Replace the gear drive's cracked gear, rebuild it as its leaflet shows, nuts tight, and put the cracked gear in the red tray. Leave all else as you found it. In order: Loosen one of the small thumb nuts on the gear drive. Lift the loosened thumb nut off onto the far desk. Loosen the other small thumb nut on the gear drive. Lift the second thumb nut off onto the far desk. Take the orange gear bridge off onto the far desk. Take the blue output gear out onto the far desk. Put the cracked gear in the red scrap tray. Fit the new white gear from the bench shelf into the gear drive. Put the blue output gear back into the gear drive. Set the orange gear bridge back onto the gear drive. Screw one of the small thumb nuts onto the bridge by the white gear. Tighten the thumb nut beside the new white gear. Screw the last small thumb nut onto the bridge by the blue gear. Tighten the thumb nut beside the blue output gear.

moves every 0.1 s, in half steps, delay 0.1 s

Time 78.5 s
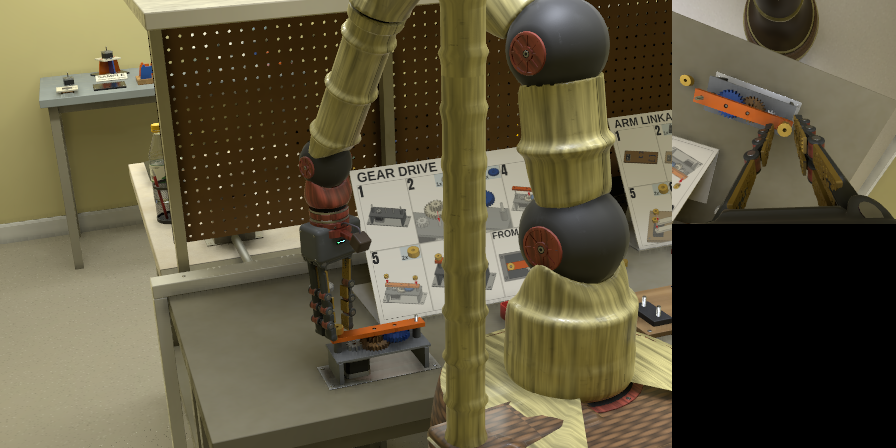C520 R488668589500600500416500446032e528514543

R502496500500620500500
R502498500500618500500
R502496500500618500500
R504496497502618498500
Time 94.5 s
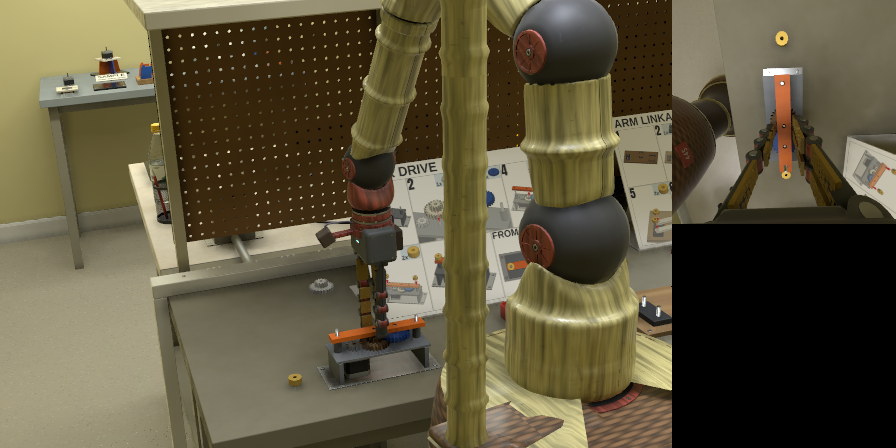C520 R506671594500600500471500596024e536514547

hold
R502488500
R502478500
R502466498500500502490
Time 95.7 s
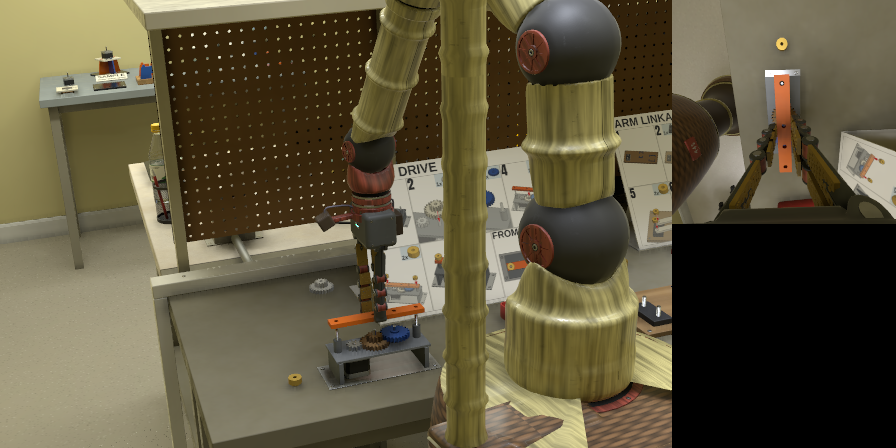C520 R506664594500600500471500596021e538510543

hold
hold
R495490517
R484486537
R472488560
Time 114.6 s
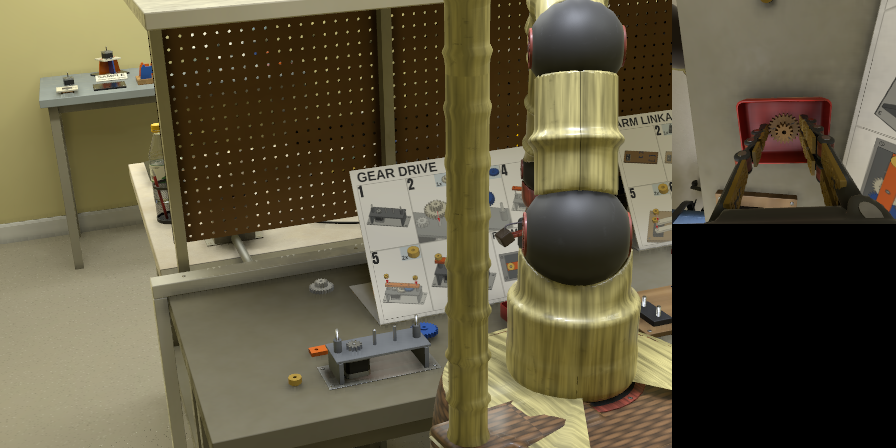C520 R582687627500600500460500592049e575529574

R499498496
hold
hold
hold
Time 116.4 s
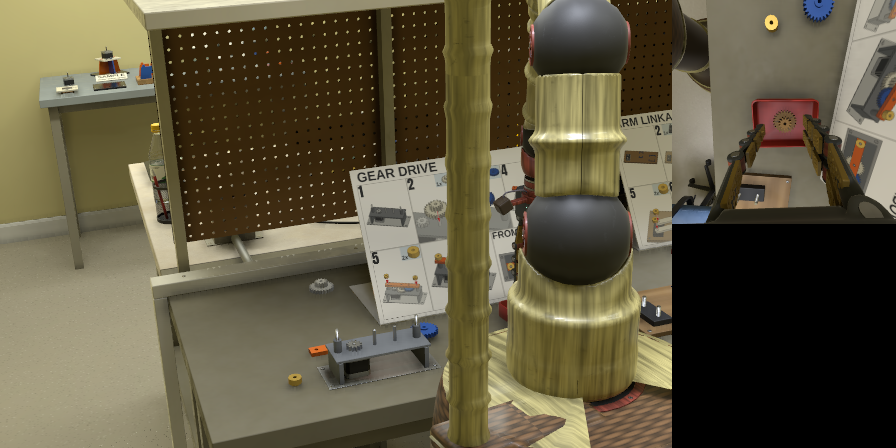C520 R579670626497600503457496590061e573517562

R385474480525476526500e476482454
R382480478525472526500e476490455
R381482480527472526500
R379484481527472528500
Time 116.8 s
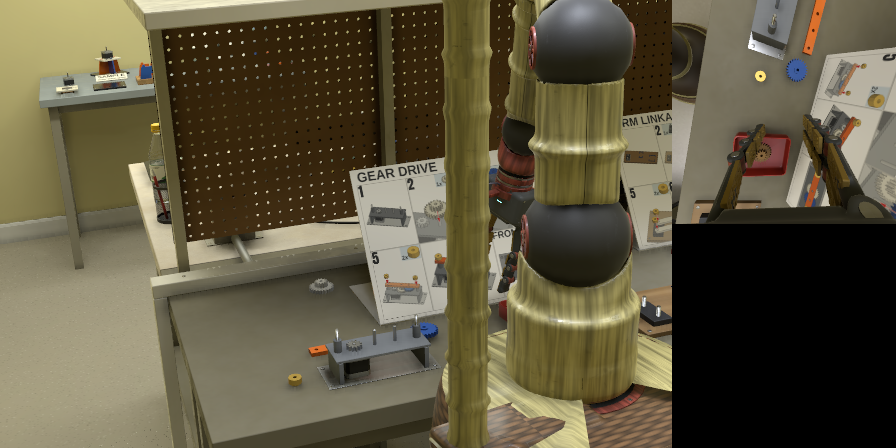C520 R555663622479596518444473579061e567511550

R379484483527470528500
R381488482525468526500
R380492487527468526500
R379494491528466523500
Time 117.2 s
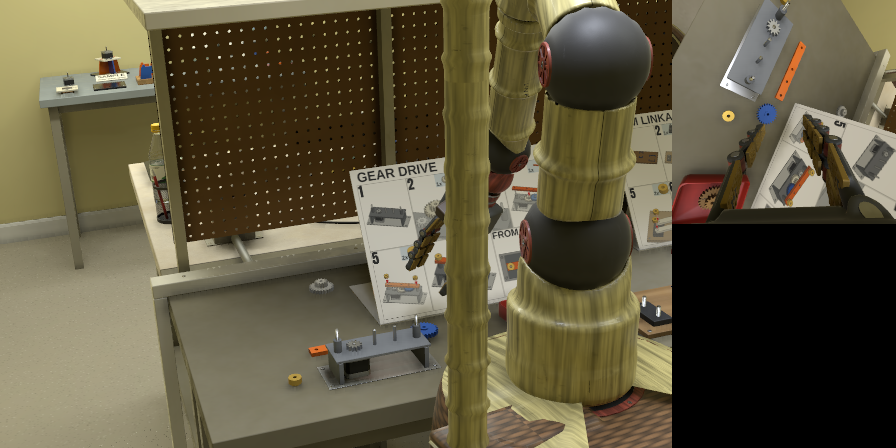C520 R529660619457586529436449558061e562517538

R382498498527466518500
R384504512528468507500
R389512530530468495500
R396518545530468485500
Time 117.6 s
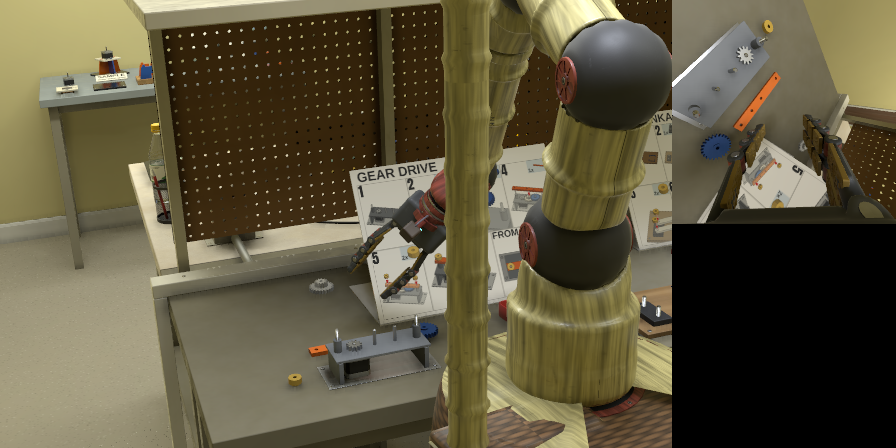C520 R503660619442575532431434529061e557528534

R406522557524470475500
R420526567518472466500
R435524570514474463500
R453520565509476468500
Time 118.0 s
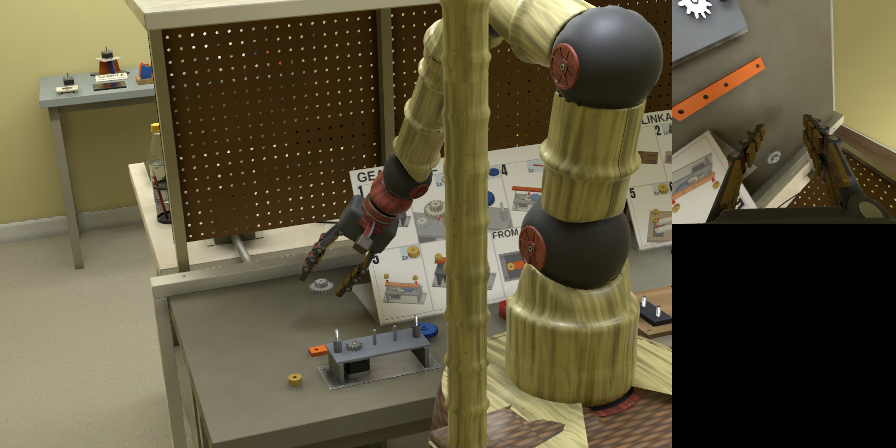C520 R482666631448579532416445501061e546533545

R466514559503480471500
R474512557499482472500
R478514561495480470500
R483518568492480467500
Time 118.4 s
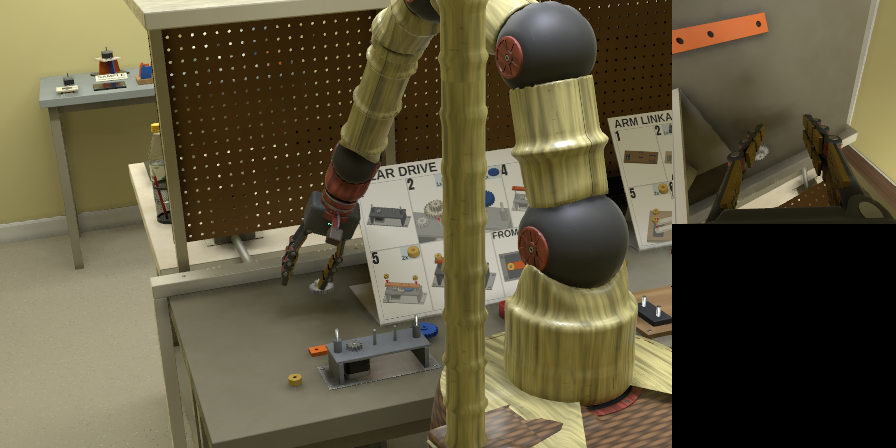C520 R473670645463589527407466486061e531530564

R491518575490482465500
R495514574488482468500
R503510564487484472500
R512508555488488478500
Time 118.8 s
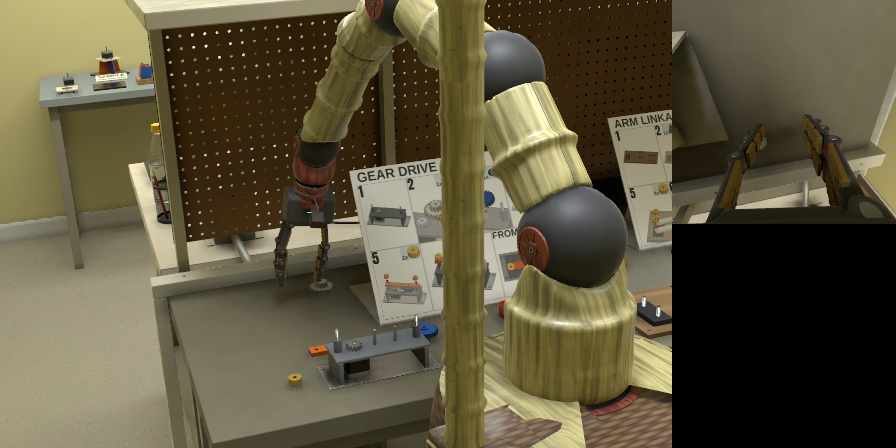C520 R470674660483598515404488473061e521539580

R522508547489494484500
R532508541490496488500
R532506533490498492500
R527504526493500493500
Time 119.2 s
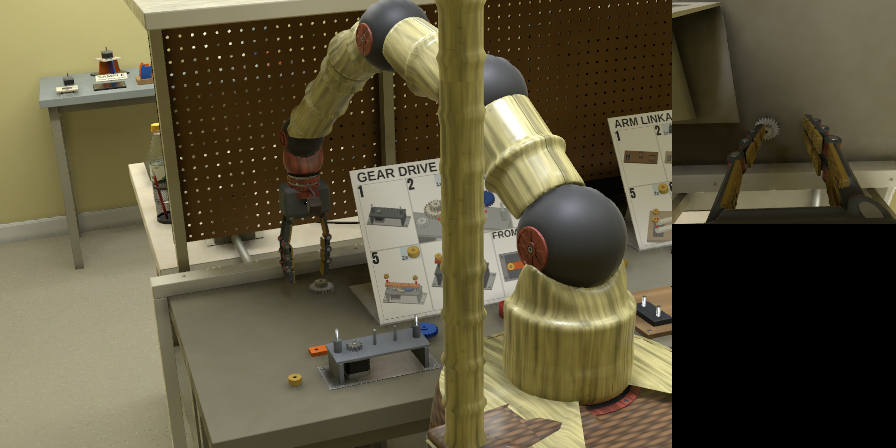C520 R474677671497600504405498468061e518553589

R517500513495500497500
hold
R502496500
hold
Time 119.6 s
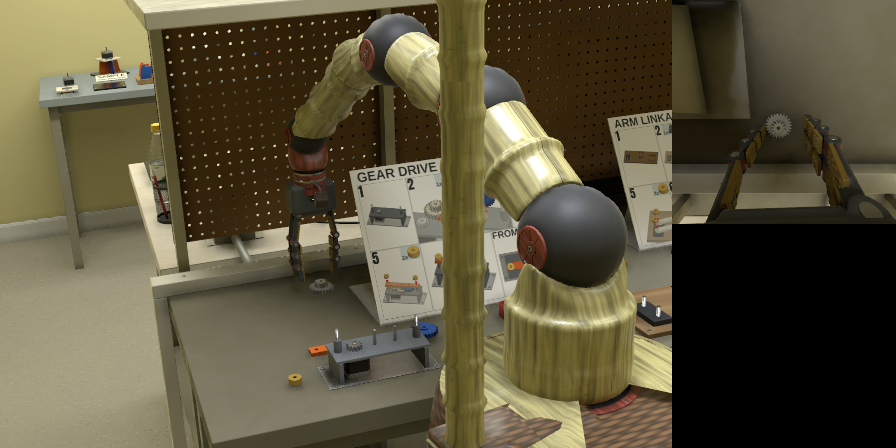C520 R477678675500600499405500468061e519558593

hold
hold
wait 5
R504496499
R506496499
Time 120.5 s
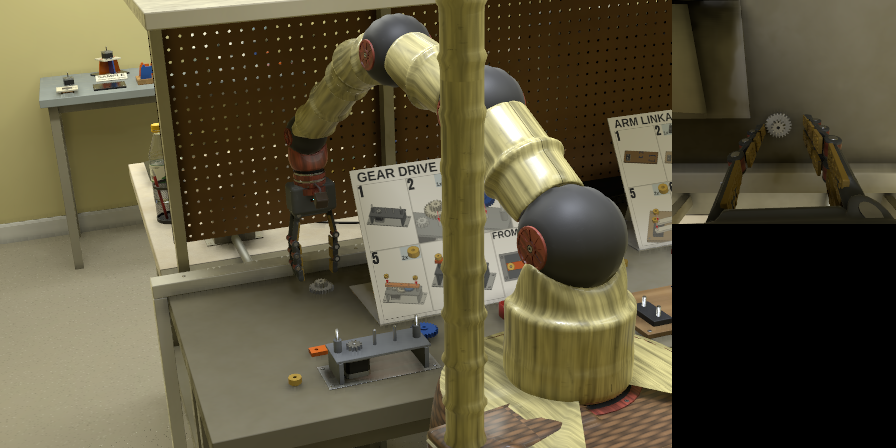C520 R477678675500600500405500468061e519558593

Re501546496
hold
hold
R507508507500498500500
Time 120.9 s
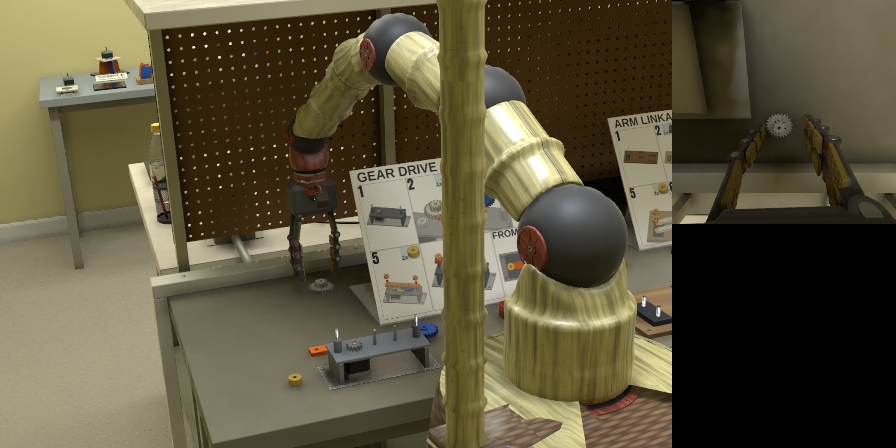C520 R478678675500600500405500468061e519558593

R513520514500496500500
R514528512500496500500
R509524506
R506522499
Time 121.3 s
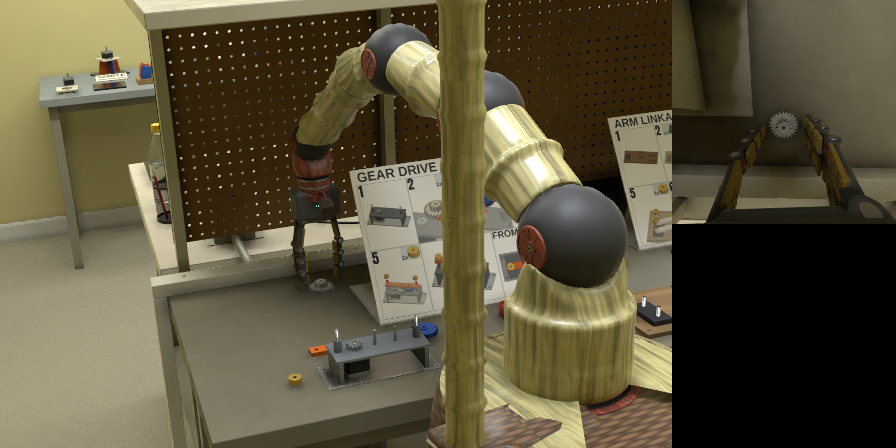C520 R479683678500600500406500465061e520562595

R504520497502500500481
R502510498
R502502498500500500500
R504498499
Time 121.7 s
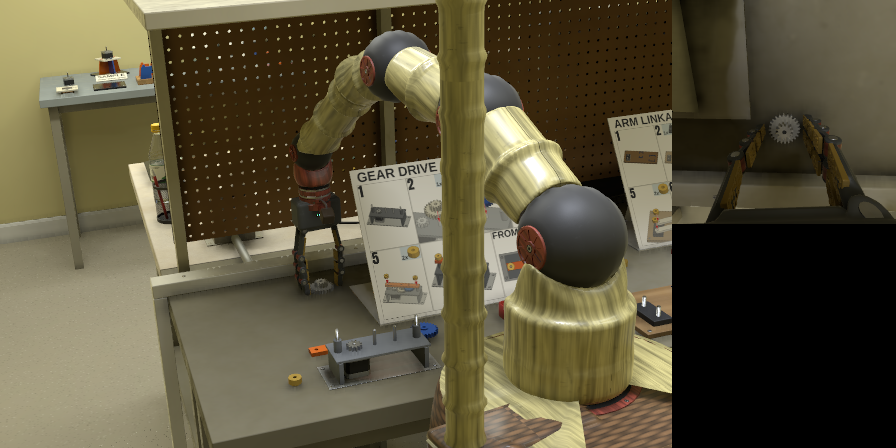C520 R479687678500600500406500465061e519565595

hold
hold
hold
hold
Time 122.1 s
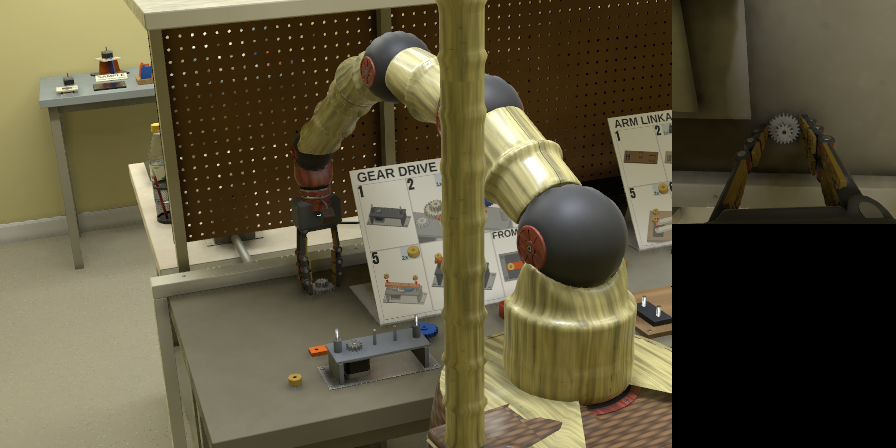C520 R480687678500600500406500465050e519565596

hold
hold
R501476496500500500490
R497456492
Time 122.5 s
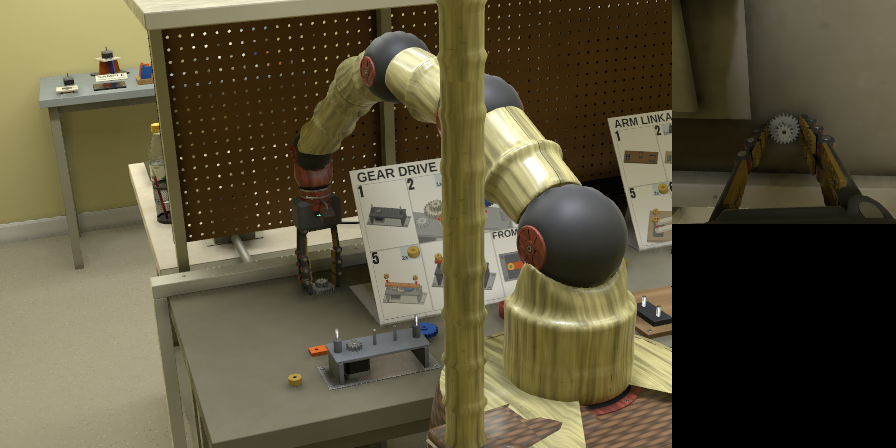C520 R480687677501600500406500465049e519565596

R482452477
R470464457500502500500
R469470436500510500500
R476470421500520500500
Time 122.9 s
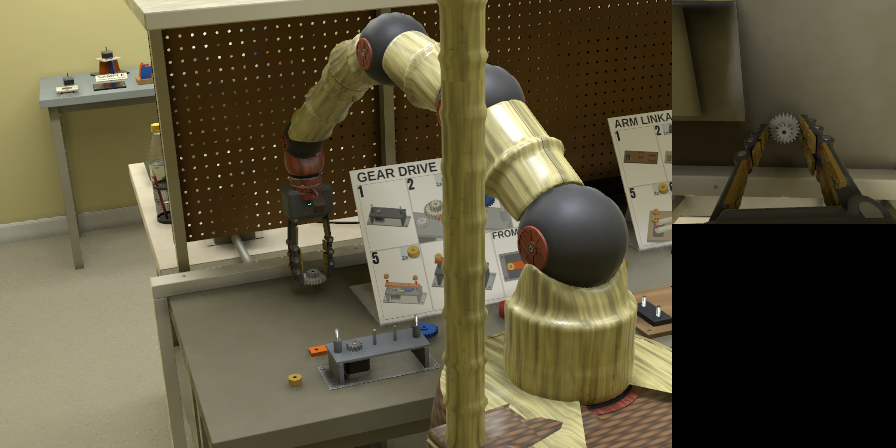C520 R475679671500600501406501467049e518557591

R496468409498536500500
R516466404498550500500
R527466402498556500500
R533468401498556500500
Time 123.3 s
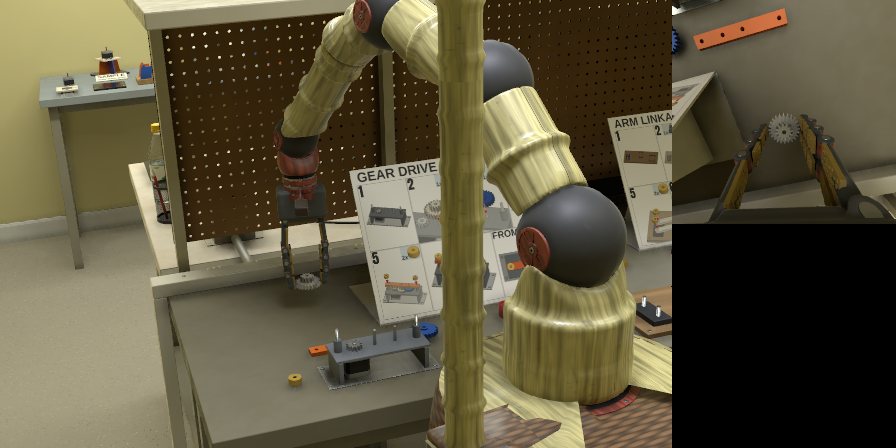C520 R474673651500600501400500497049e518542581

R538472402498558500500
R540474404498558498500
R544476405498558498500
R549478408498558498500
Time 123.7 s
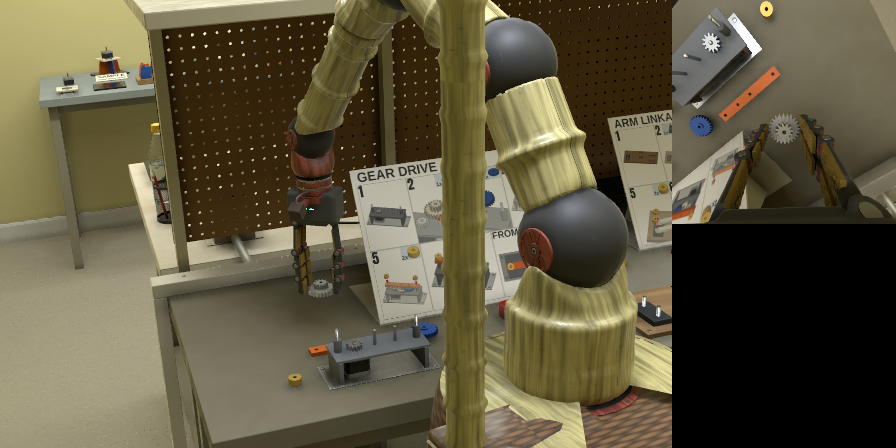C520 R482667630500600501408499539049e523527568

R555482409498558500500
R557484409498558500500
R559484410498558498500
R556486415498554498500
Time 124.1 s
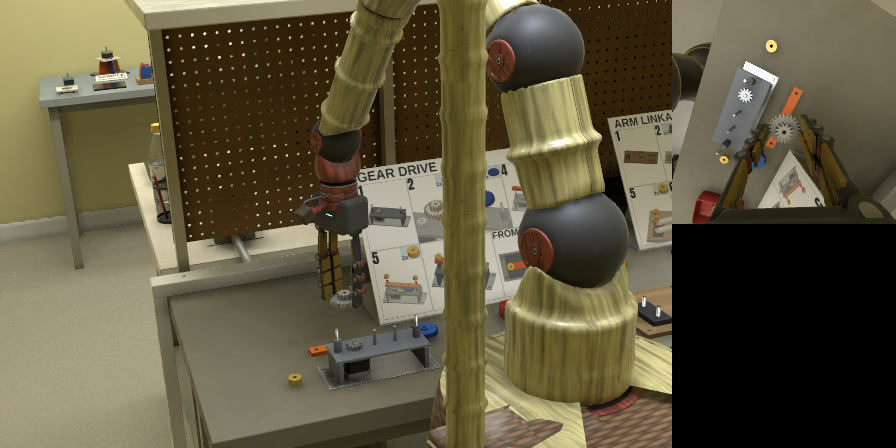C520 R494664610499600501434499575049e530516555

R548488427500546498500
R538492440498538498500
R526500461498526500500
R517510479498514500500
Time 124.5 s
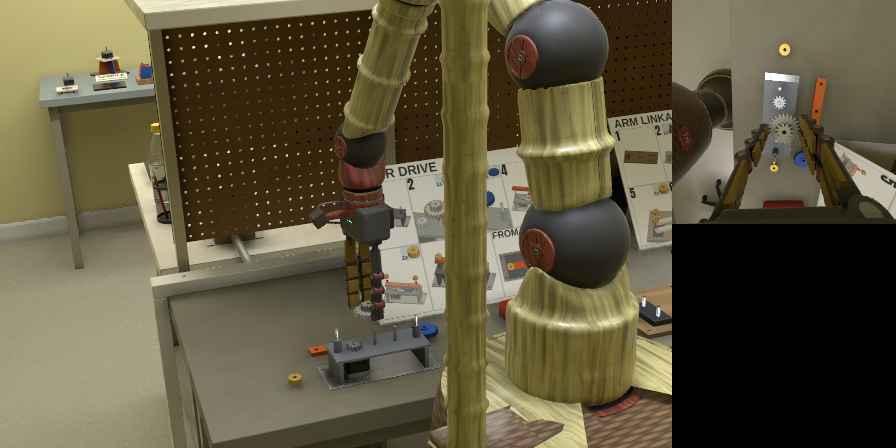C520 R503663595500600500461500592049e536509545

R508518490
R504520497500502500500
R502510500
hold
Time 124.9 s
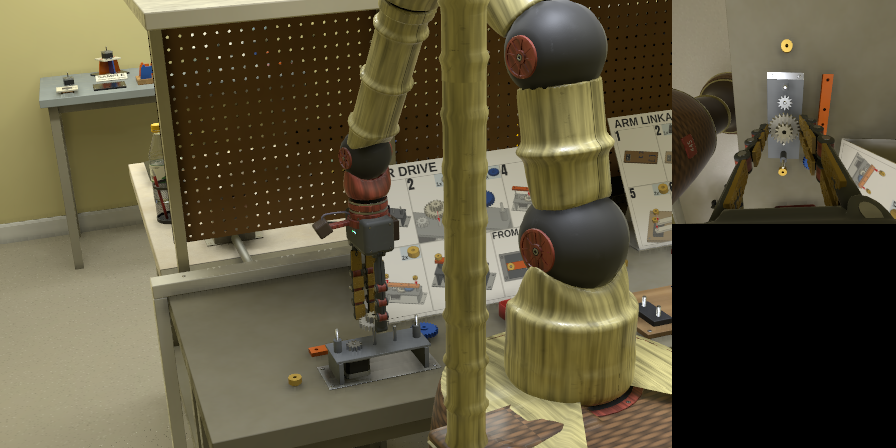C520 R504667594500600499466500594049e535510546

R504496497
hold
hold
hold
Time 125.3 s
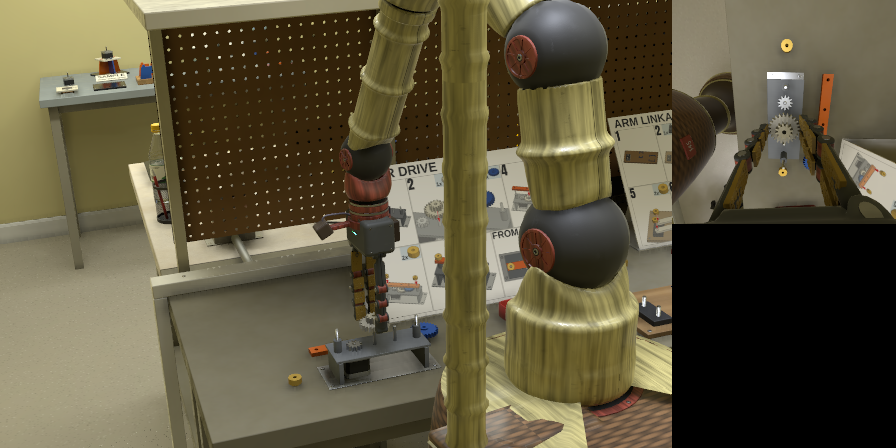C520 R504667593500600500466500594049e535510546

hold
hold
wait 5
R502502500500492500500
R502508500500486500500
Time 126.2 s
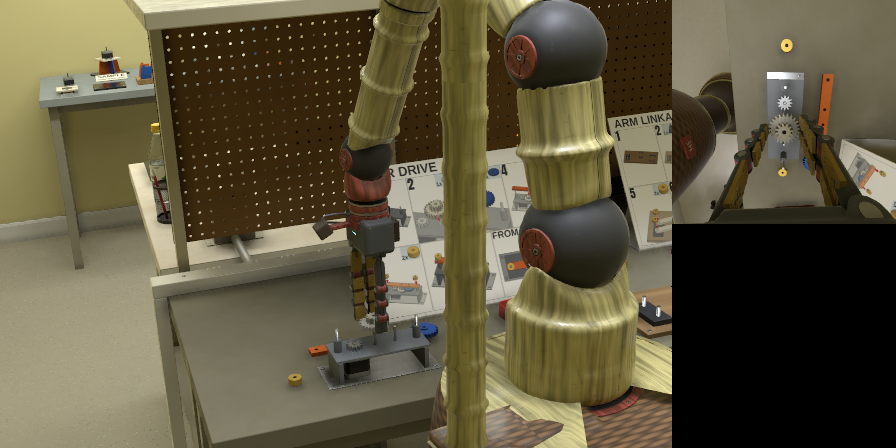C520 R504667593500600500465500594049e535510546

R502512500500490500500
R502512500
hold
hold
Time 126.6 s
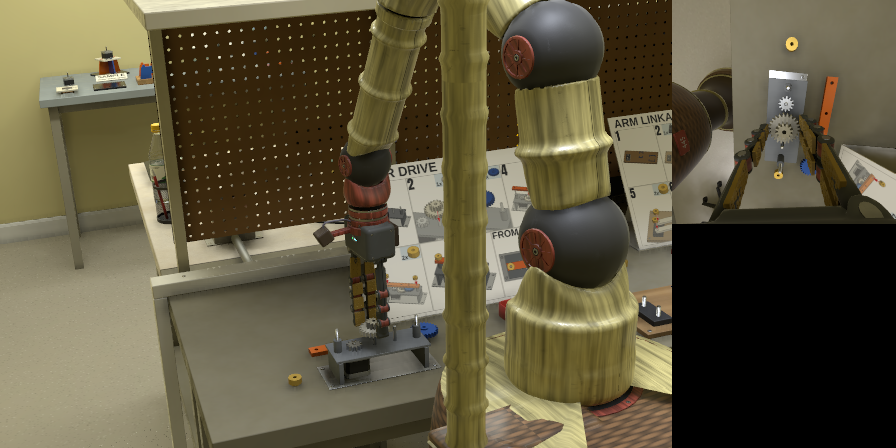C520 R504670594500600500459500591049e534512548

hold
R502506500
R502514500
R502516500
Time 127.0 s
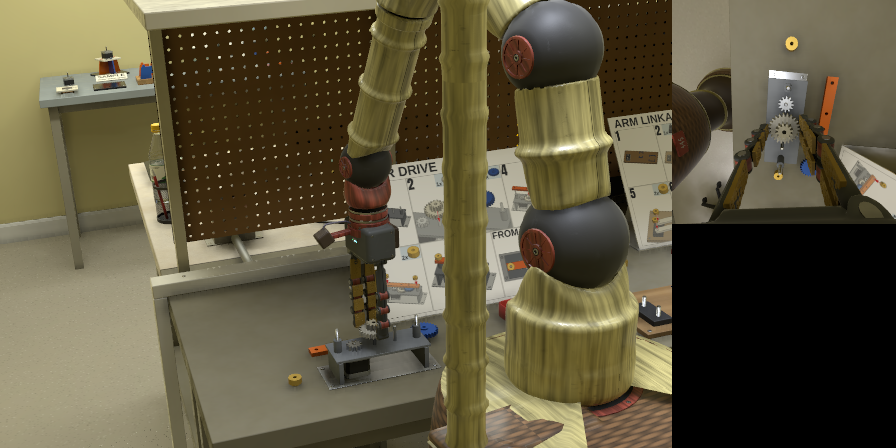C520 R504671594500600500459500591049e534513549

R504516499
R504516499
R502514500
hold
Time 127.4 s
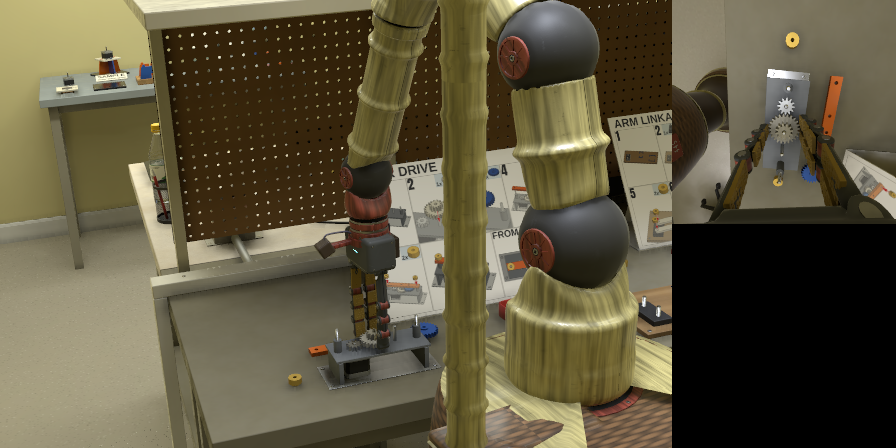C520 R504675594500600500459500591049e532515552

hold
R502500500500498500514
R502498500
R502498500500500500500
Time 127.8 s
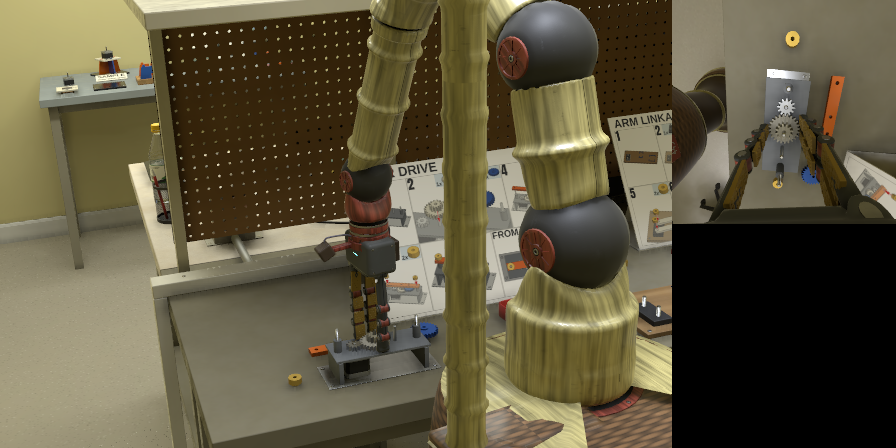C520 R504676594500600500459500591049e532516552

hold
hold
R504498497
hold
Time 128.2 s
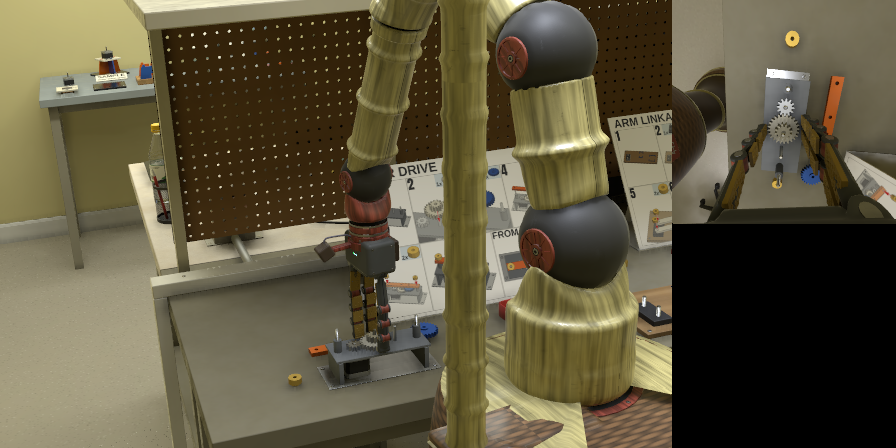C520 R504676594500600500459500591060e531516552

R504496497
hold
hold
R502478500
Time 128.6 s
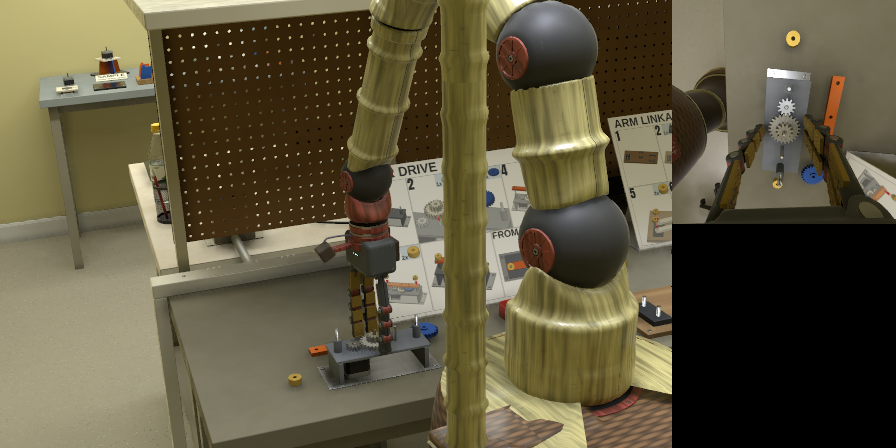C520 R504676594500600500459500591063e532516552

R502456500
R504442501500502500500
R509442506500504500500
R528456532500506500500
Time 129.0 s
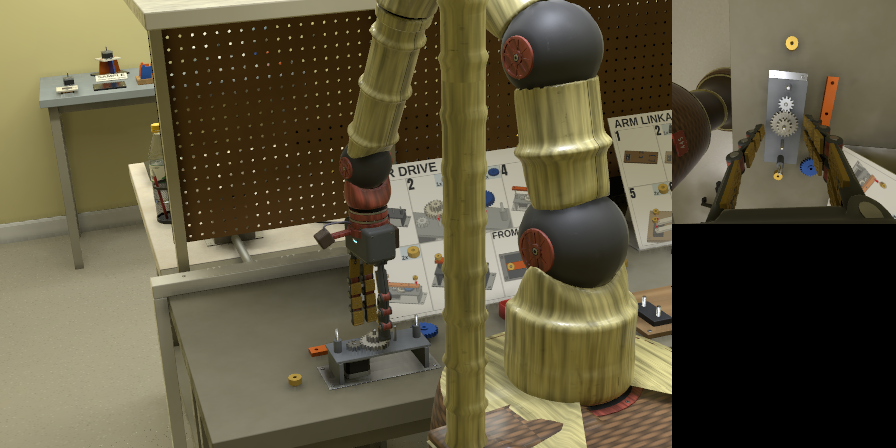C520 R504669594500600500459500591063e535511547

R550476556500506500500
R563490572498506500500
R568496573500506500500
R568502573500508500500
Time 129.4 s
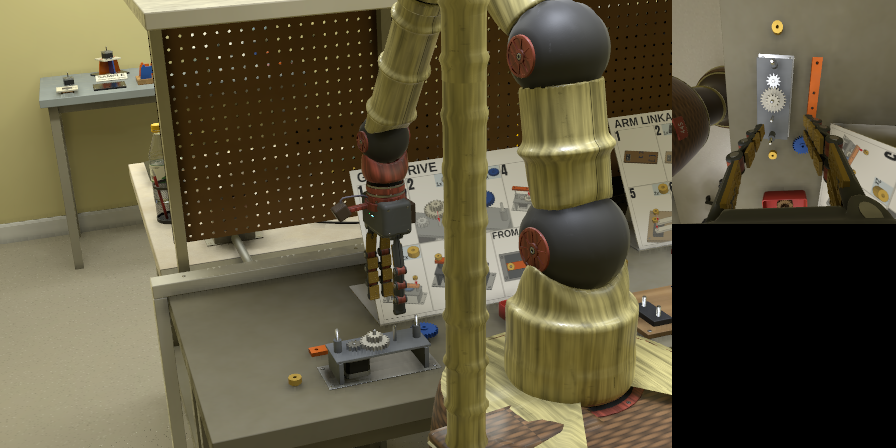C520 R513663604499600500464500593063e541510549

R563508568502508498500
R547530551502506498500
R530550529502506498500
R514552512
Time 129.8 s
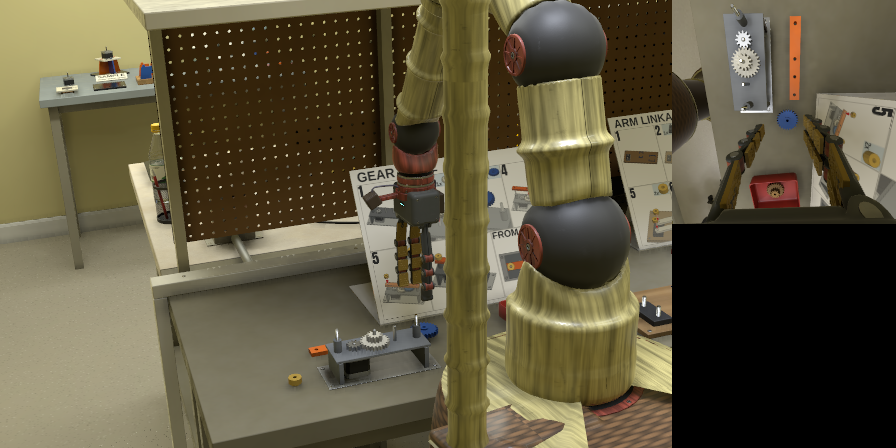C520 R526666619499600499469501595063e546514559

R504540501502502500500
R501530496
R502522498
R500512498
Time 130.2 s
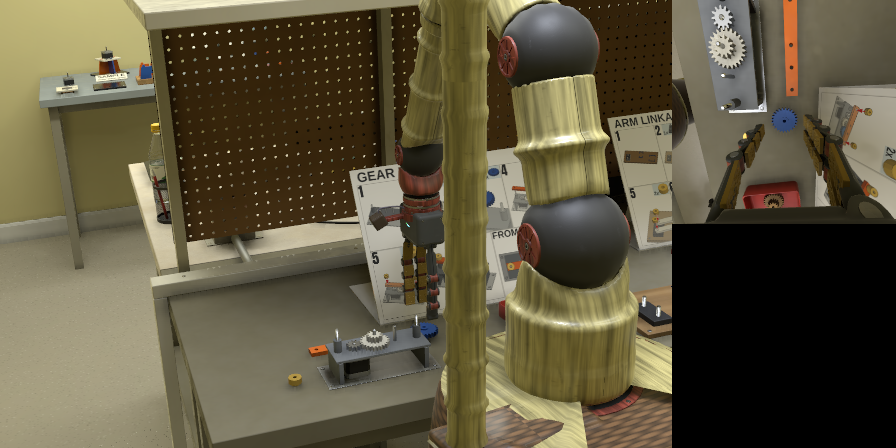C520 R528676620500600499471501596063e545520566

hold
hold
hold
hold
hold
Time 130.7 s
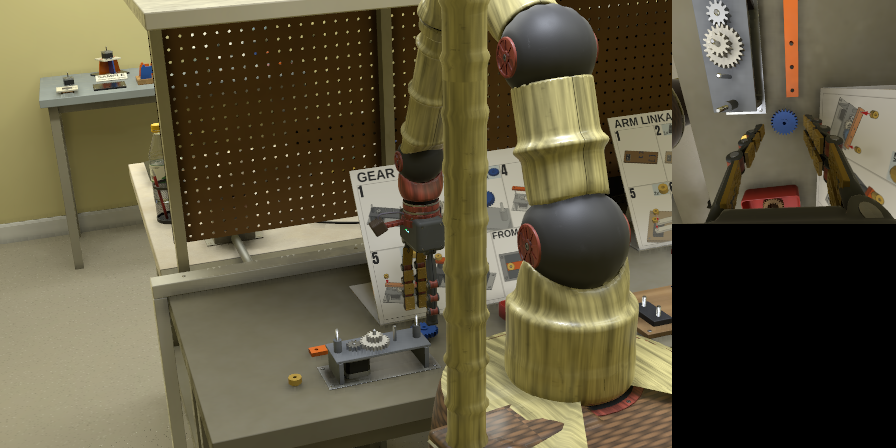C520 R528678620500600500471500596063e545521567

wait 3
R504514499500486500500
R504530499500474500500
R502536500500482500500
R500530500500494500479
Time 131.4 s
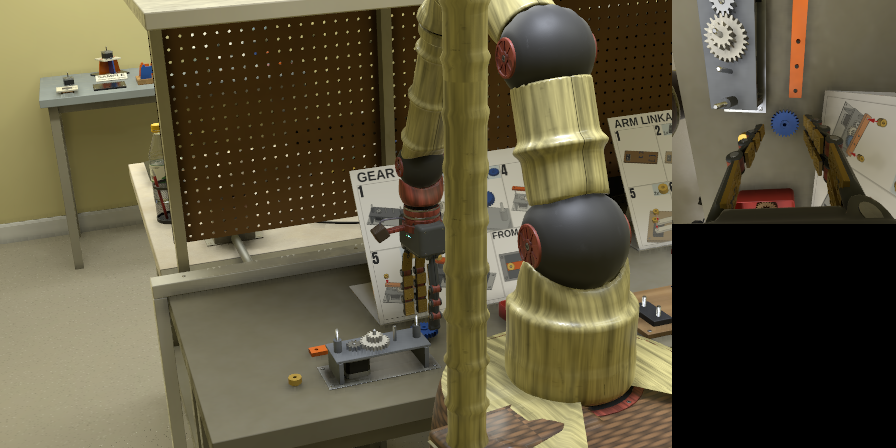C520 R528681620500600499462501592063e544523569

R502516498
R502504498
R502498498502500502500
hold
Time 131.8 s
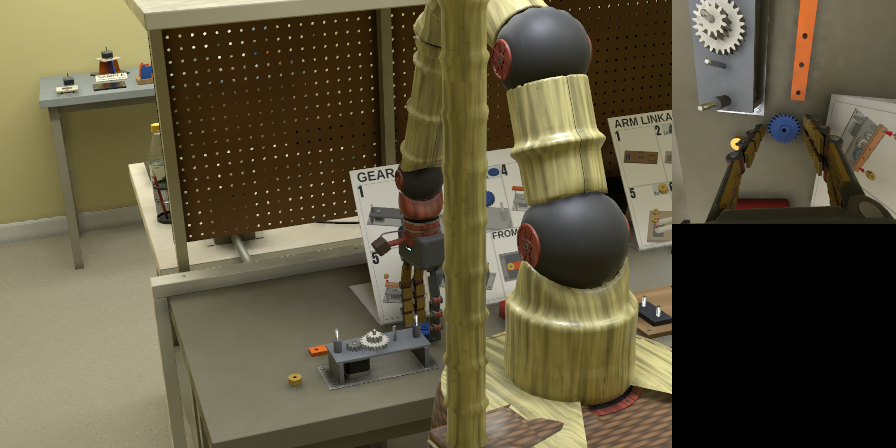C520 R528686621500600499459501591063e543526572

hold
hold
hold
hold
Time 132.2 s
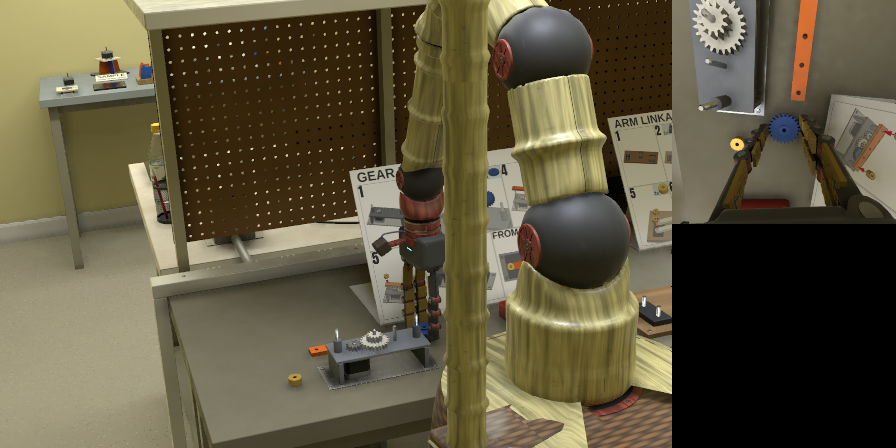C520 R528686620500600500459500591050e543526571

hold
R502474500500500500490
R502448500
R500420500
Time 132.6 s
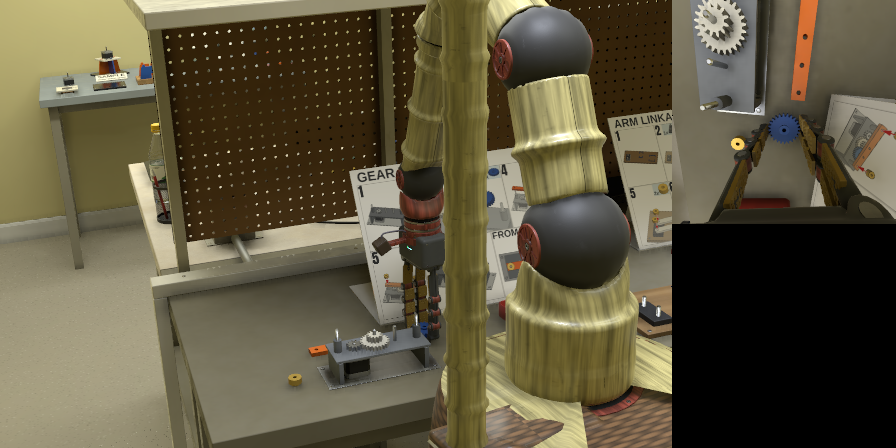C520 R528685620500600500459500591049e544525570

R499408494
R488408480
R474420458
R460450434
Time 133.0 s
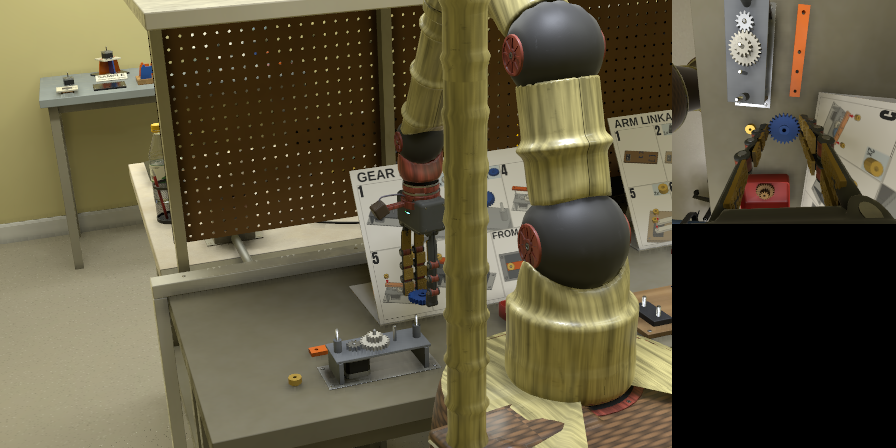C520 R527667619500600501459499591049e546514559

R451478417
R453494417
R459500428
R475508452
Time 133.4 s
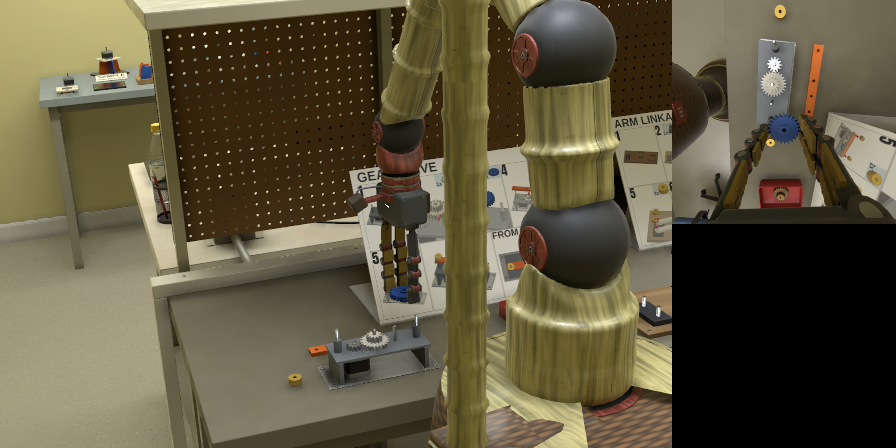C520 R517660603500600501459499591049e544508546

R488516476
R496522490
R501520496
R504510497
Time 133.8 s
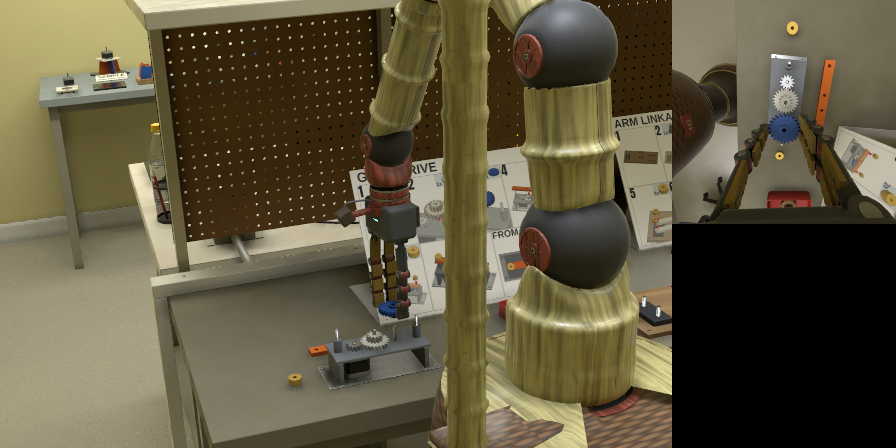C520 R513664596500600500459500591049e541508545

hold
R502496498
hold
hold
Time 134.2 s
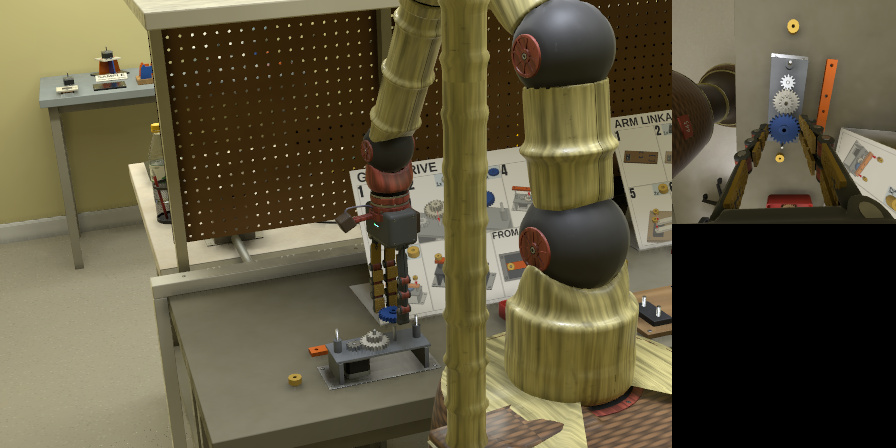C520 R513665596500600500459500591049e541509546

R502498500
hold
hold
hold
R502500500500510500500
